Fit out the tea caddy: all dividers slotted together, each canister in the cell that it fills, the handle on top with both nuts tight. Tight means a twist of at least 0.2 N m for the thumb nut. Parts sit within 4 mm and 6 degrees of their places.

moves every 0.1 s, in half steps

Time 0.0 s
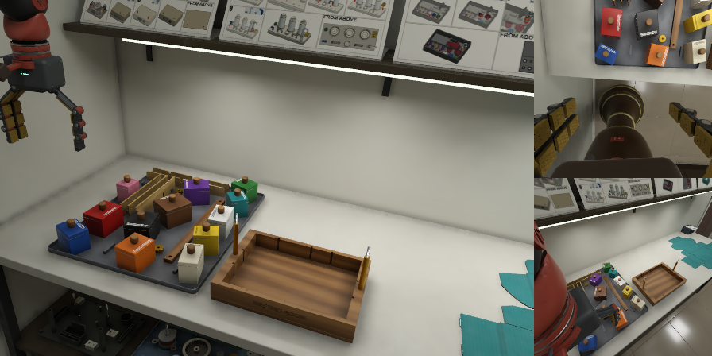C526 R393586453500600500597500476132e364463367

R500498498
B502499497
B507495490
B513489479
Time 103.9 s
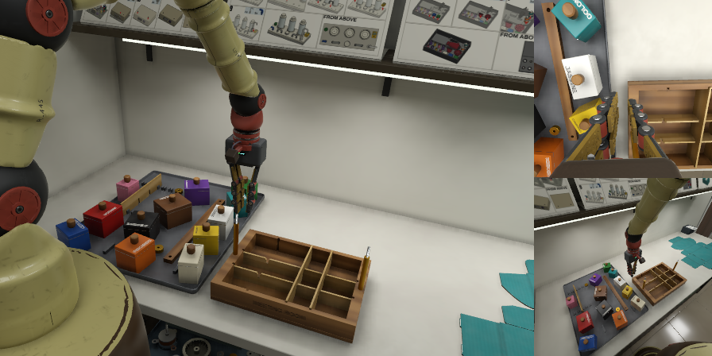C526 R491635489501600500595499468015e453489426

R405500539
R405500541
R406498543
R404498543
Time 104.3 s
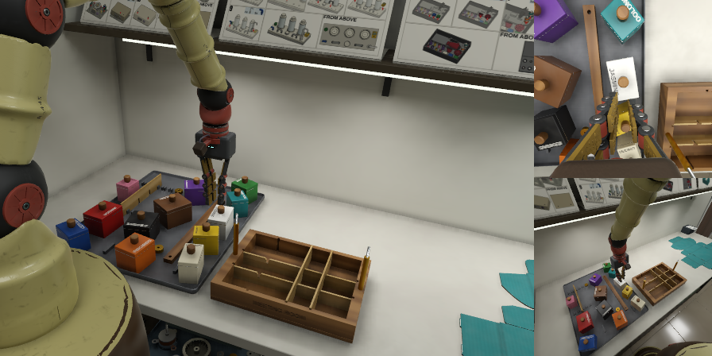C526 R472635497501600500595499468015e444489431

R402496543
R403496541
R403496539
R401498539
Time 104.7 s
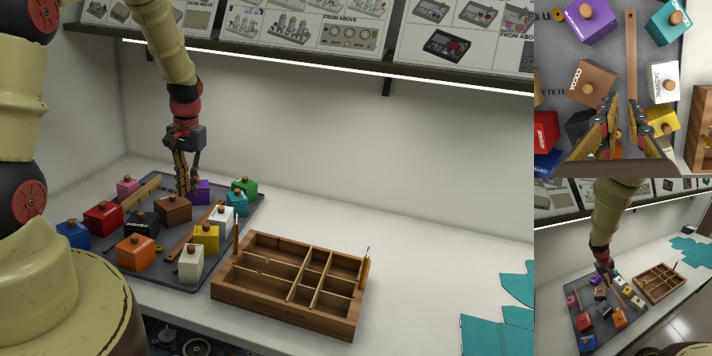C526 R452636506501600500595499468015e434490435

R399496541
R399496541
R401500539
R403506537
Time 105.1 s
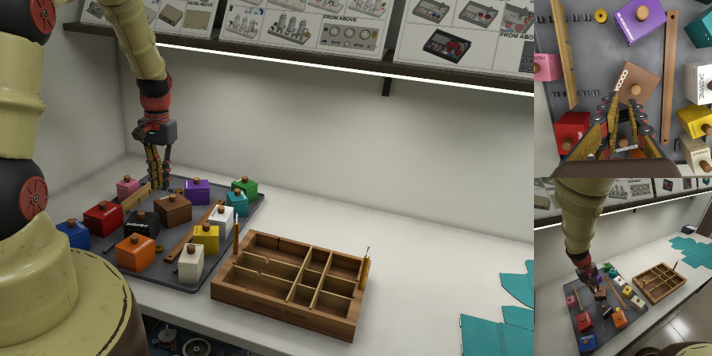C526 R432636515501600500595499468015e424492440

R406516533
R408526532
R410538528
R419546525
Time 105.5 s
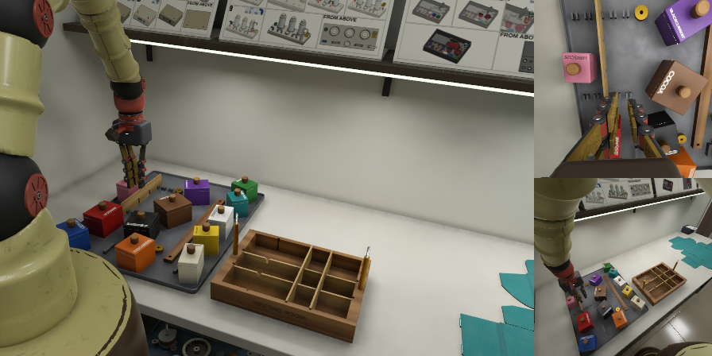C526 R413641522501600499595499468015e415499446

R450546514
R481538504
R502520496
R504506496
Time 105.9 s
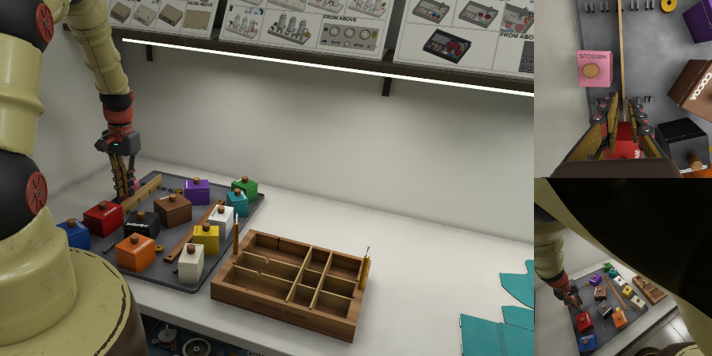C526 R406650524501600499595499468015e411505450

hold
hold
R498496498
hold
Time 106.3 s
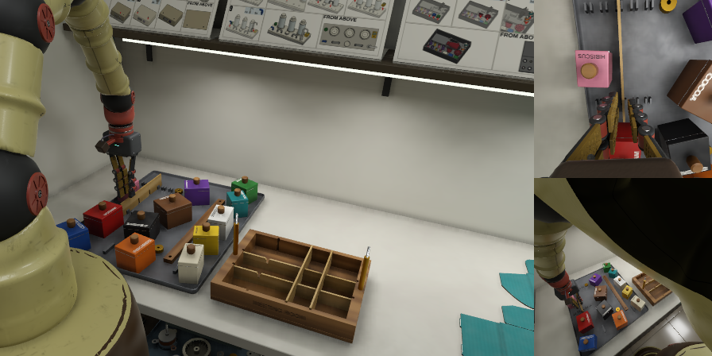C526 R406650524500600500595500468015e411505450

hold
R501494494
hold
hold
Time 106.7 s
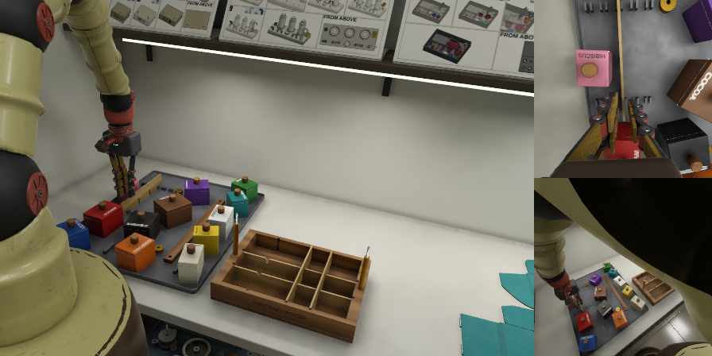C526 R406649524500600500595500468015e411505450

hold
R502502498
R502508500
R502514498
R500518498
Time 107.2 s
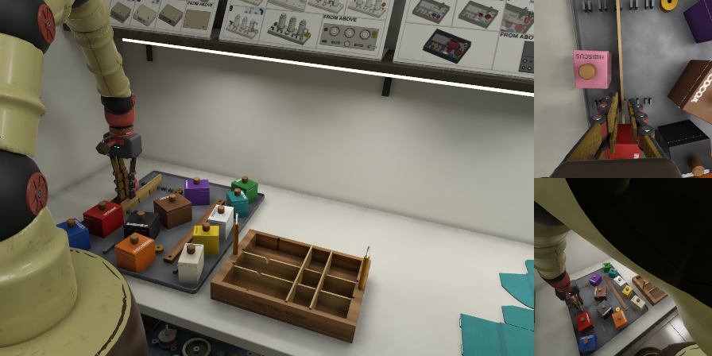C526 R407652524500600500595500468015e411506451

R500518498
R498518498
R498512498
R498508496
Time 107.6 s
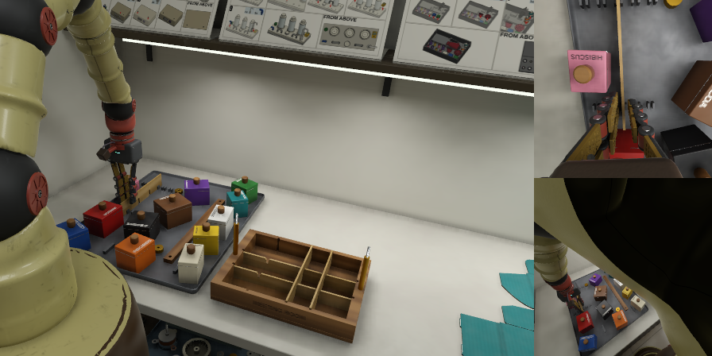C526 R407656525500600500595500468015e411509453

hold
R500498496
hold
hold
R500496498500500500485
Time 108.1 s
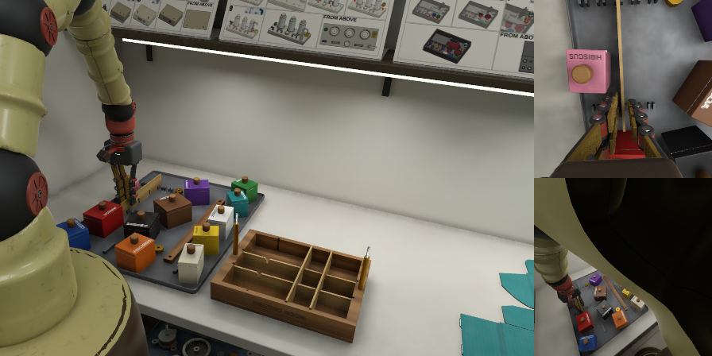C526 R407656525500600500595500468015e411509453

hold
hold
hold
hold
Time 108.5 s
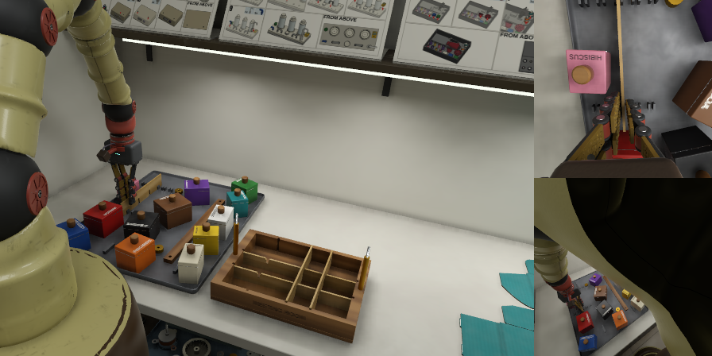C526 R407656525500600500595500468004e411509453

hold
hold
hold
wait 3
R500494496
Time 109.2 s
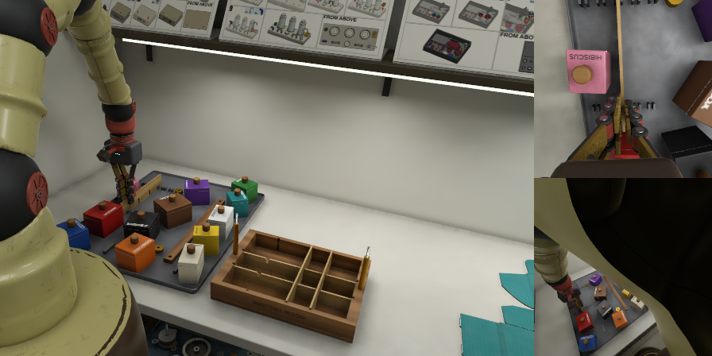C526 R407656525500600500595500468003e411509453

R500492496
R502490496
R502488498
R500488498
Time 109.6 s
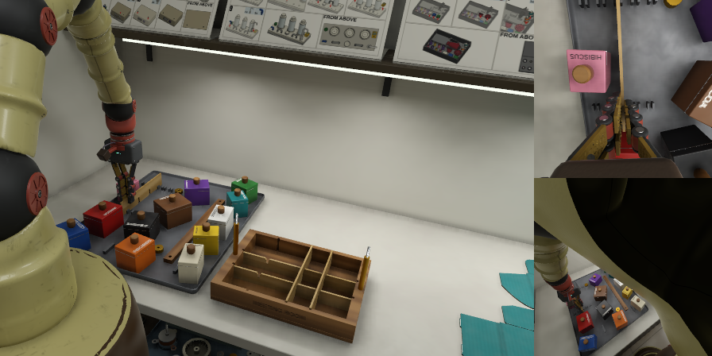C526 R407655525500600500595500468003e411509453

R500488498
R500488496
R500486496
R500486496
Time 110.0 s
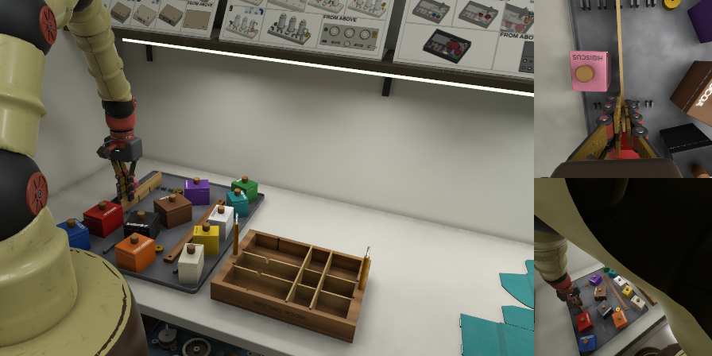C526 R407654525500600500595500468003e411507452

R500486496
R500484496
R500486498
hold
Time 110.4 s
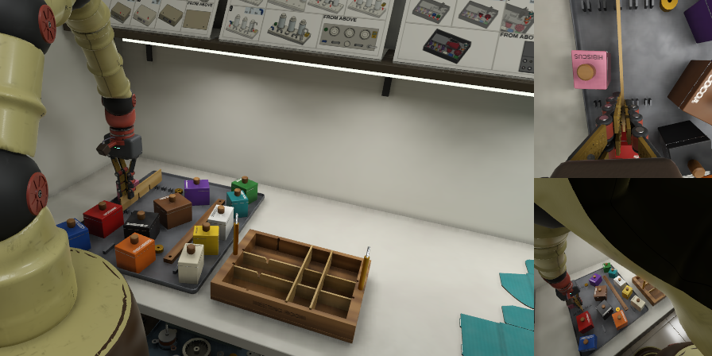C526 R407652524500600500595500468003e412506451

hold
hold
R500470496
R503442494
